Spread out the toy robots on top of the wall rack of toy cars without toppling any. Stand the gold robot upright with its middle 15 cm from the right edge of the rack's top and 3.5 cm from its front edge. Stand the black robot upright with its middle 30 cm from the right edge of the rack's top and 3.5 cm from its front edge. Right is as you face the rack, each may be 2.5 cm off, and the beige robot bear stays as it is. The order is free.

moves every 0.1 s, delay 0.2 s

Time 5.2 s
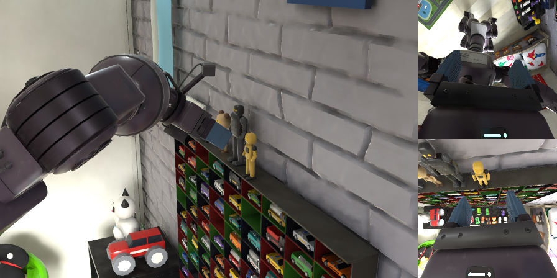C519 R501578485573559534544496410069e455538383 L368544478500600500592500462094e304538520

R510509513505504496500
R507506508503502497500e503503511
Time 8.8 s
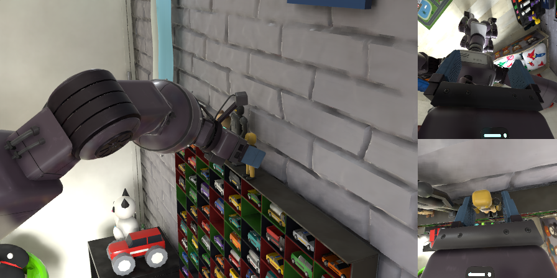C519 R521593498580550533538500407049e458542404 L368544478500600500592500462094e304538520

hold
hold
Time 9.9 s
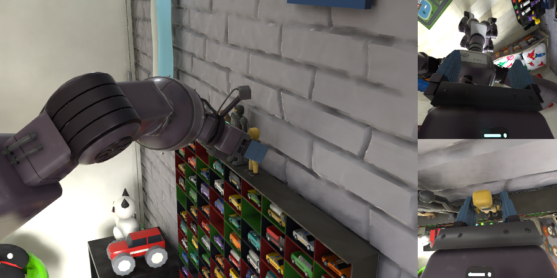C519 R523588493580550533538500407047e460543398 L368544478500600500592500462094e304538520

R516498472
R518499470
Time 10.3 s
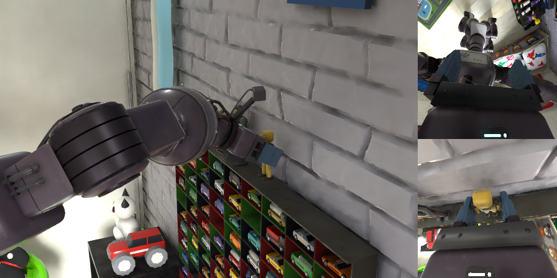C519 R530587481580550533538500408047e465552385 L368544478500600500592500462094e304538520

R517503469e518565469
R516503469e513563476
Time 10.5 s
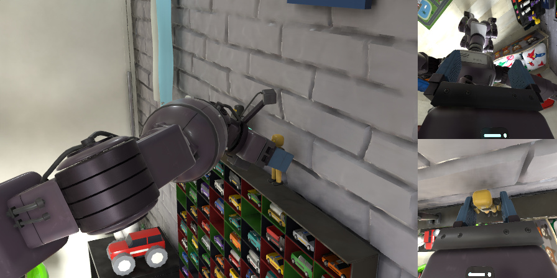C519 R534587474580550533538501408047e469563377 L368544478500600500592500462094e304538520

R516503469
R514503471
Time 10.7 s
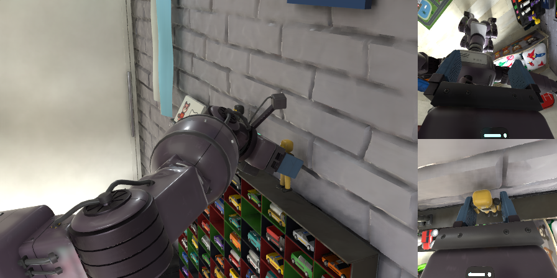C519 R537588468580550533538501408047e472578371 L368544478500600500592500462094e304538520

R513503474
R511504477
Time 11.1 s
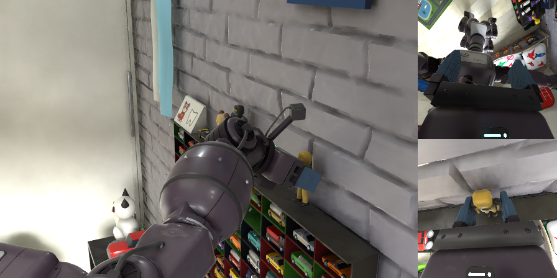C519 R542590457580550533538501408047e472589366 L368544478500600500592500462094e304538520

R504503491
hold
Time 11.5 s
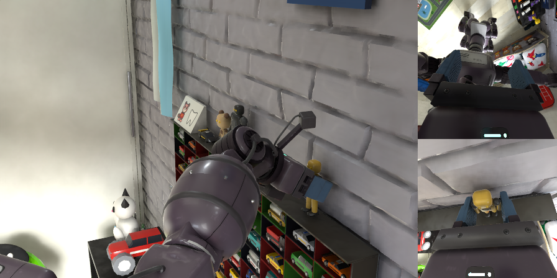C519 R545591452580550533538500407047e471595362 L368544478500600500592500462094e304538520

hold
hold
R500501501
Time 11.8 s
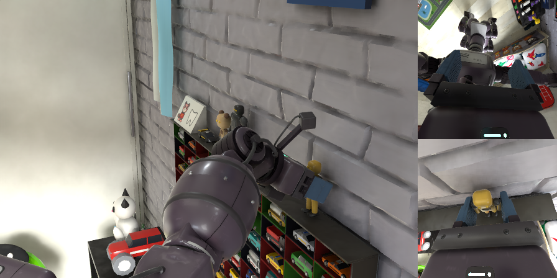C519 R545591452580550533538500407047e471595362 L368544478500600500592500462094e304538520

R500502501
R500503500
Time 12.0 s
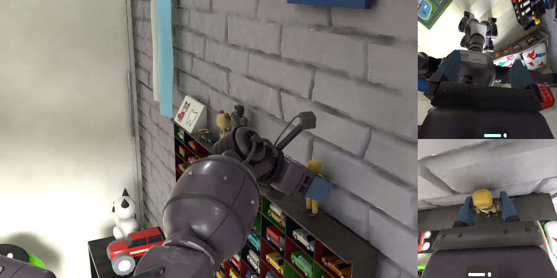C519 R545591452580550533538500407047e471595362 L368544478500600500592500462094e304538520

R500503500
hold
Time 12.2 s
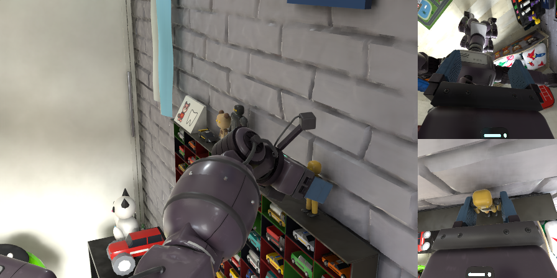C519 R545592452580550533538500407047e471596362 L368544478500600500592500462094e304538520

R499501500
R499501500
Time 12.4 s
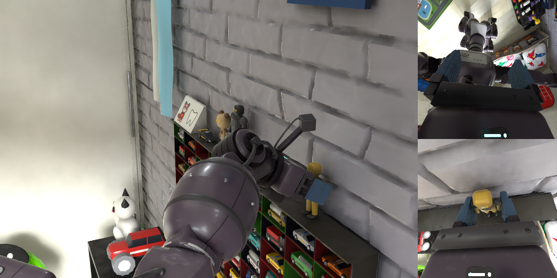C519 R545593452580550533538500407047e471596362 L368544478500600500592500462094e304538520

hold
hold
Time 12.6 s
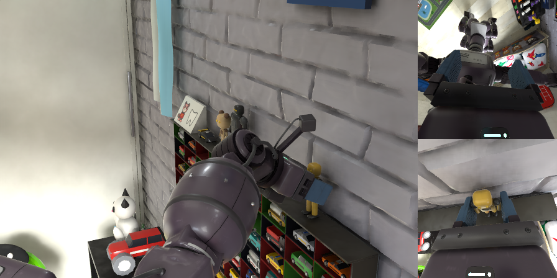C519 R545593452580550533538500407047e471596362 L368544478500600500592500462094e304538520

R500501500
hold
hold
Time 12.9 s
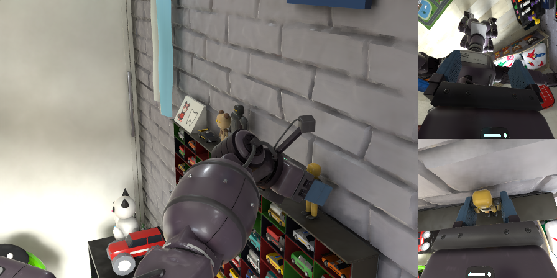C519 R545593452580550533538500407047e471596362 L368544478500600500592500462094e304538520

hold
R500501500
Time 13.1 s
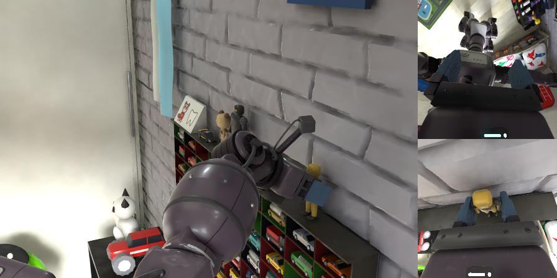C519 R545593452580550533538500407047e471596362 L368544478500600500592500462094e304538520

hold
R500500500
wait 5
R500500500500500500505
hold
hold
hold
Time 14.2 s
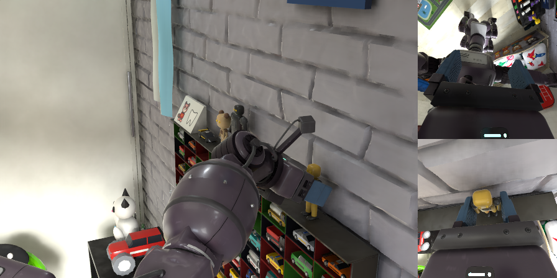C519 R545593452580550533538500407047e471596362 L368544478500600500592500462094e304538520

R501500500500500500514
hold
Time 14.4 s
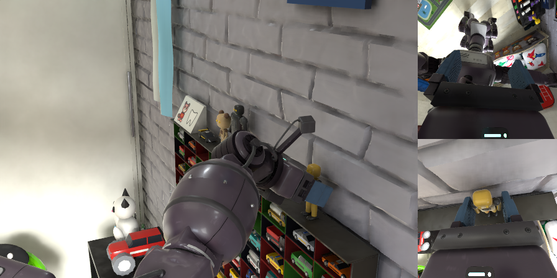C519 R545593452580550533538500407052e471596362 L368544478500600500592500462094e304538520

hold
hold
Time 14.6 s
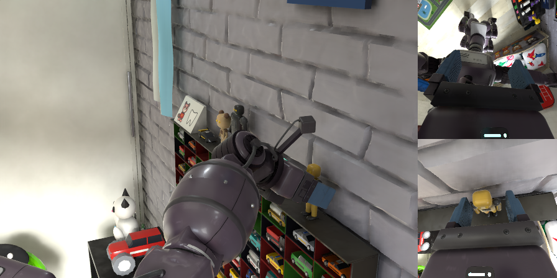C519 R545593452580550533538500407066e471596362 L368544478500600500592500462094e304538520

R492496498500500500505
R485491495500500500512
R481489492
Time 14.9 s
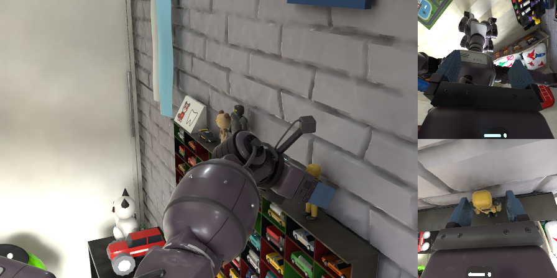C519 R545593452580550533538500407071e471596362 L368544478500600500592500462094e304538520

R480488492500500500506
R481489493
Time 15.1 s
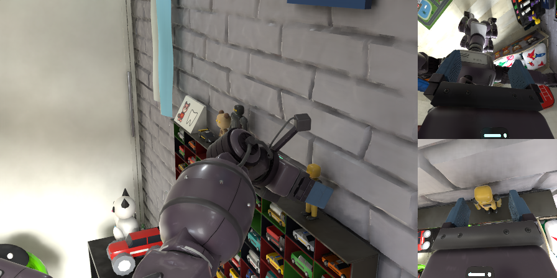C519 R542591451580550533538500408078e471597361 L368544478500600500592500462094e304538520

R484491494
R491494497
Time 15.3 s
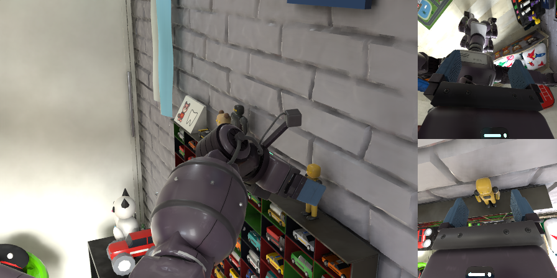C519 R536588449580550533538500408084e470600359 L368544478500600500592500462094e304538520

R497498499
hold
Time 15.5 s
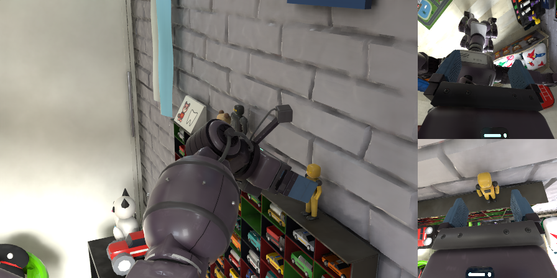C519 R533586448580550533538501408084e469600358 L368544478500600500592500462094e304538520

hold
R497499505
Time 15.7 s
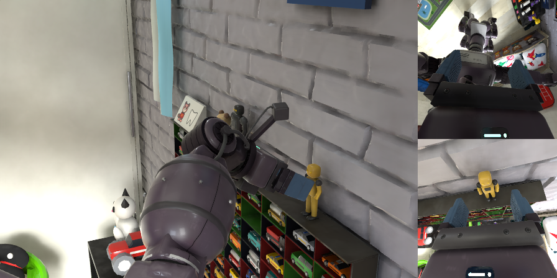C519 R533586447580550533538500408084e469600358 L368544478500600500592500462094e304538520

R493497511
R489496517
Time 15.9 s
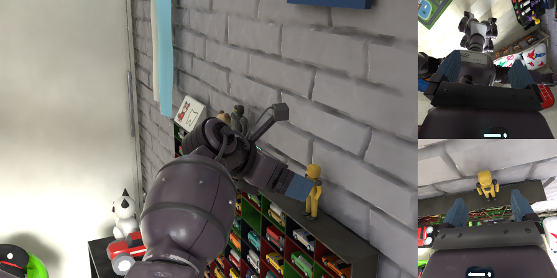C519 R533586447580550533538500408084e469600358 L368544478500600500592500462094e304538520

R487496522
R485496527
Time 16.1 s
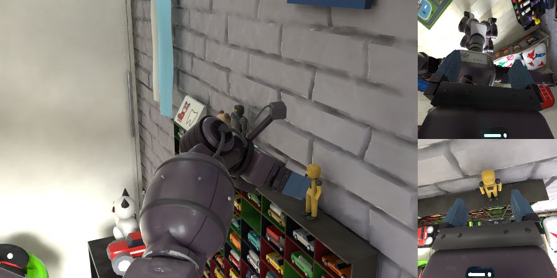C519 R531585451580550533538500407084e470597360 L368544478500600500592500462094e304538520

R483494531e503466515
R481493536
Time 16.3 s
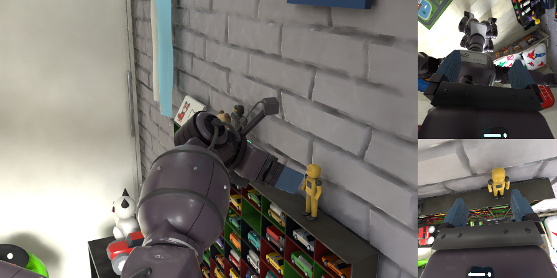C519 R528585456580550533538500407084e471593363 L368544478500600500592500462094e304538520

R480494539
R479494541
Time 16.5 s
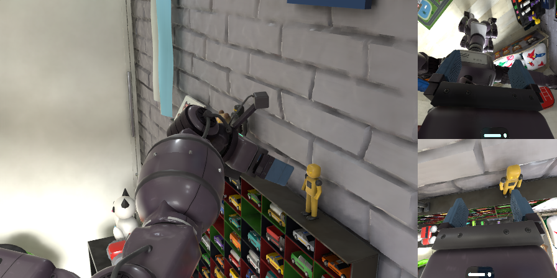C519 R524583463580550533538500407084e472583367 L368544478500600500592500462094e304538520

R479494542
R480494543
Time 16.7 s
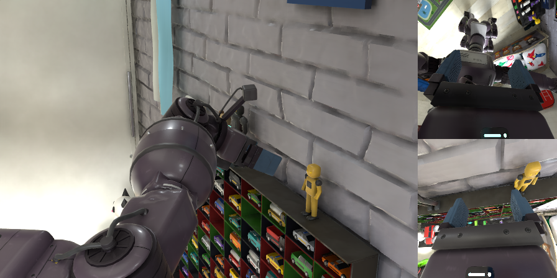C519 R521582469580550533538500407084e471577370 L368544478500600500592500462094e304538520

R481496544
R482497544e478457548
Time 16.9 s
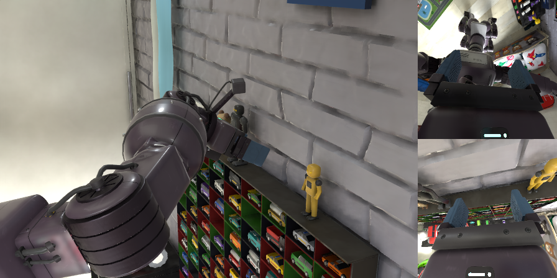C519 R516581480580550533538500407084e465554382 L368544478500600500592500462094e304538520

R482497543e481471546
R484497540e483479542
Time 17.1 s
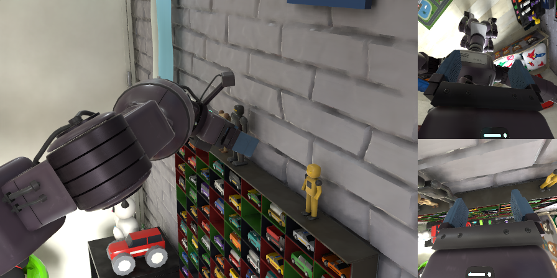C519 R513580487580550533537500407084e462548387 L368544478500600500592500462094e304538520

R486497537e488490538
R489498533e493498532
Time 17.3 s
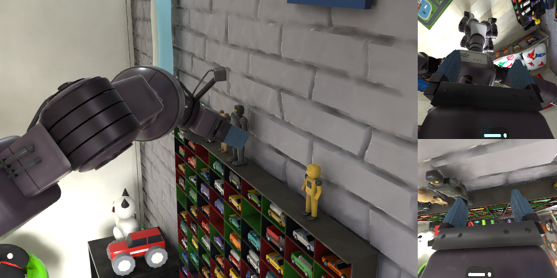C519 R508579499580550533538500407084e456539402 L368544478500600500592500462094e304538520

R492500529e497504527
R495500523e500506520
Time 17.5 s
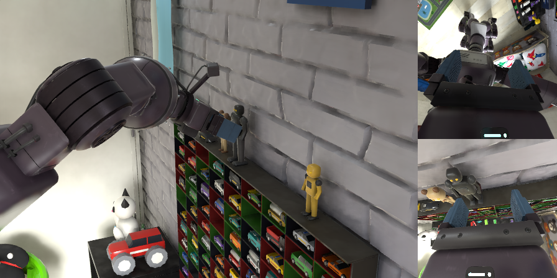C519 R506579505580550533538500407084e455539406 L368544478500600500592500462094e304538520

R496500515e502507514
R498499507e502505507
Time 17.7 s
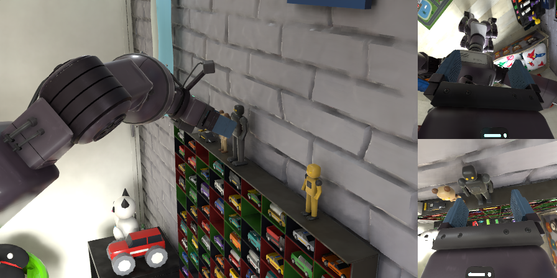C519 R504579513580550533538500407084e454540414 L368544478500600500592500462094e304538520

hold
R500501501
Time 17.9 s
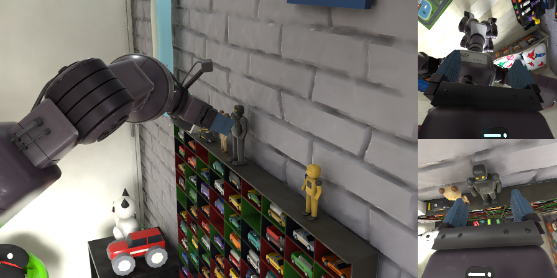C519 R503579515580550533538500407084e455541415 L368544478500600500592500462094e304538520

hold
hold
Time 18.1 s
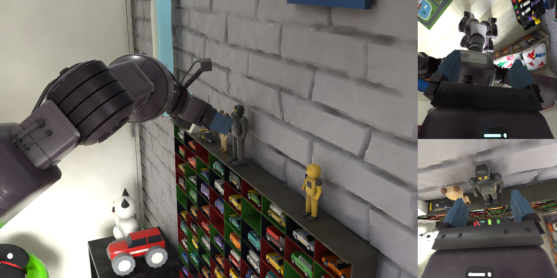C519 R503579516580550533538500407084e455541415 L368544478500600500592500462094e304538520

hold
R503503501
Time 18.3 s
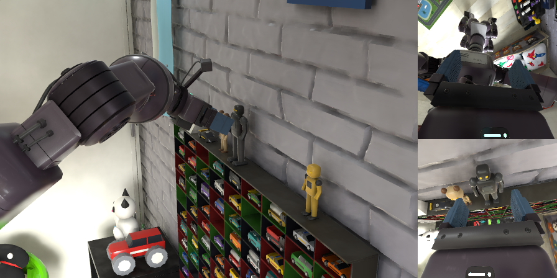C519 R503579516580550533538500407084e455541415 L368544478500600500592500462094e304538520

R505504502e503505502
R507504503e505508503
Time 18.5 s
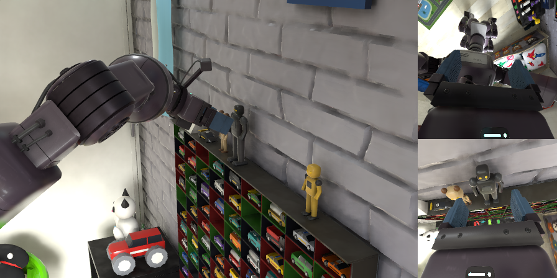C519 R503579516580550533538500408084e455541415 L368544478500600500592500462094e304538520

R509504503e504507503
R510506503e503506504
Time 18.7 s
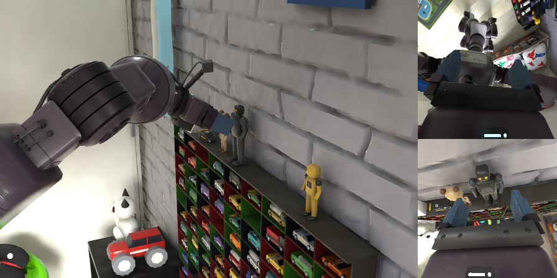C519 R504580516580550533538500408084e456543416 L368544478500600500592500462094e304538520

R510507504
R511507505
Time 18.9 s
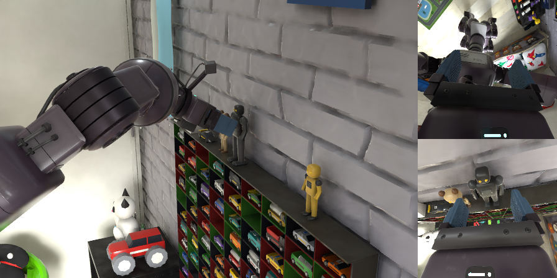C519 R506581517580550533538500408084e457544417 L368544478500600500592500462094e304538520

R511507504
R511507503
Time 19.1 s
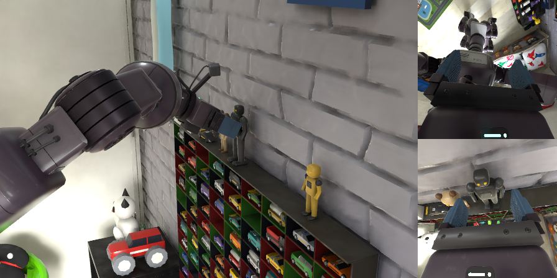C519 R509582518580550533538500407084e457545418 L368544478500600500592500462094e304538520

R510507504
R509506504
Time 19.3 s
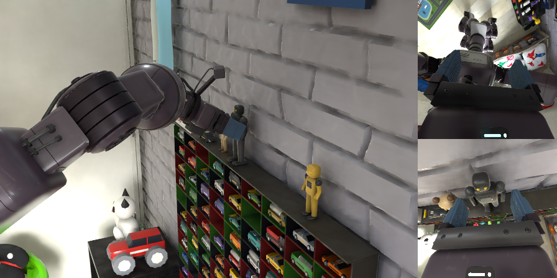C519 R511584519580550533538500407084e457546420 L368544478500600500592500462094e304538520

R509505504
R507504503
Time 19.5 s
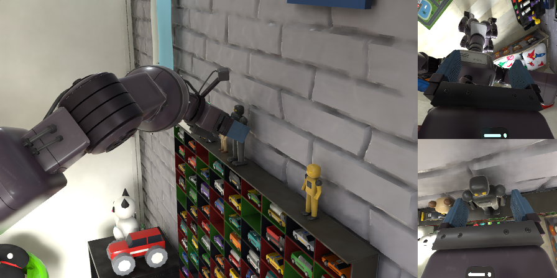C519 R513585520580550533538500407084e457547421 L368544478500600500592500462094e304538520

R505503502
hold
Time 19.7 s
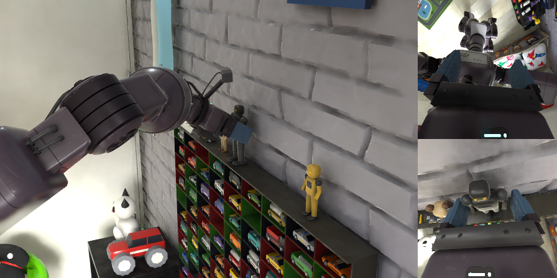C519 R515586520580550533538500407084e457548422 L368544478500600500592500462094e304538520

hold
hold
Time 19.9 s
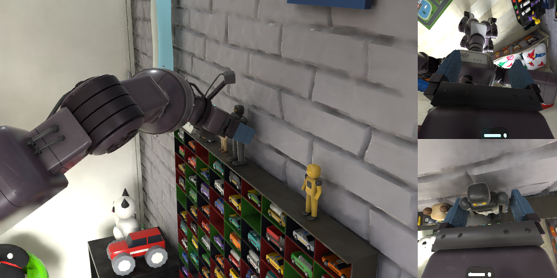C519 R516587521580550533538500407084e457548423 L368544478500600500592500462094e304538520

R500500500500500500497
hold
hold
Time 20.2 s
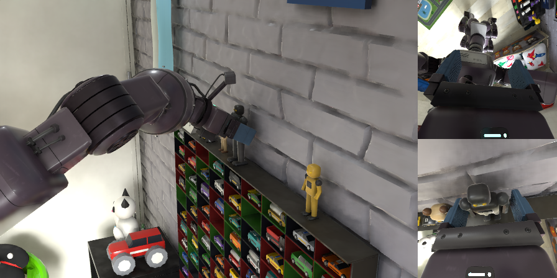C519 R516587521580550533538500408084e457548423 L368544478500600500592500462094e304538520

R500500500500500500497
hold
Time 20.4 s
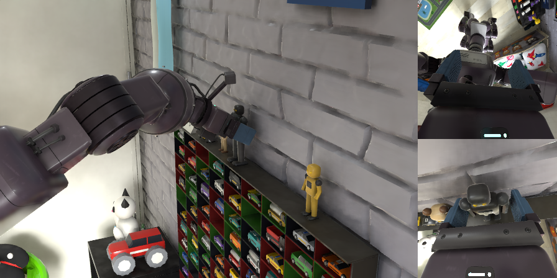C519 R516587521580550533538500407081e457548423 L368544478500600500592500462094e304538520

R500500500500500500497
hold
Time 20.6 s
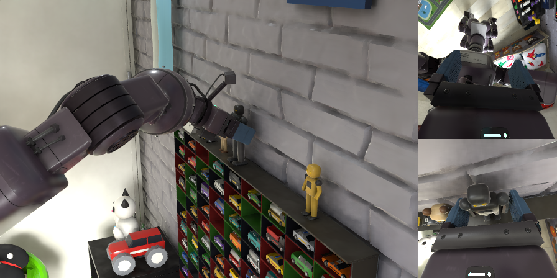C519 R516587521580550533538500407078e457548423 L368544478500600500592500462094e304538520

R500500500500500500497
hold
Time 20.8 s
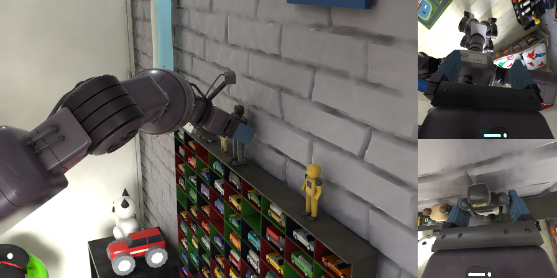C519 R516587521580550533538500407075e457548423 L368544478500600500592500462094e304538520

R500500500500500500497
hold
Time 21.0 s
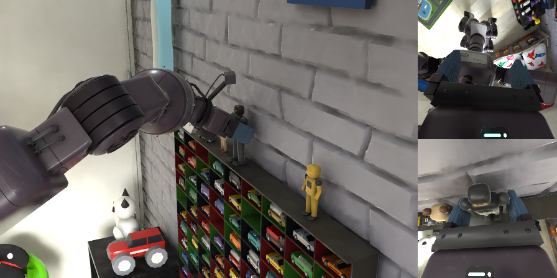C519 R516587521580550533538500407072e457548423 L368544478500600500592500462094e304538520

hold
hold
